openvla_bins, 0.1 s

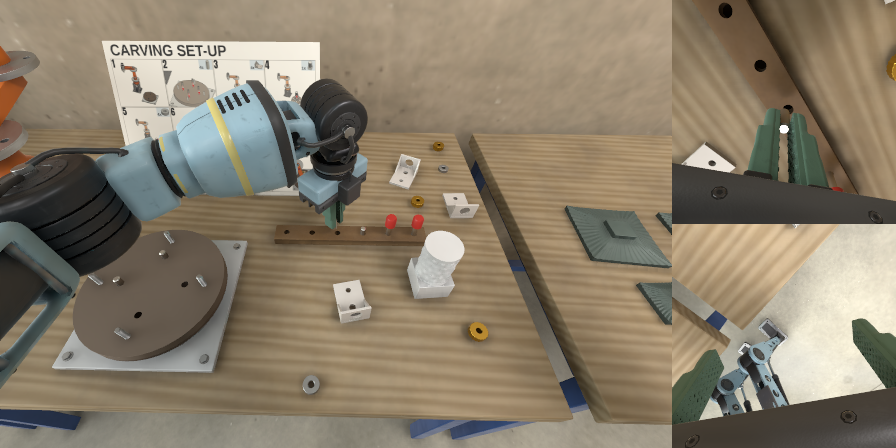R 482 139 234, 0 65 76, 82 44 -37, 110. L -3 -10 545, 0 64 77, 70 -55 46, 9. Base. Head 0 50. Camera 472, 0 -64 -77

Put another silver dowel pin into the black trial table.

128 128 128 128 128 128 255 112 125 121 127 126 125 0 128 128 128 128 128
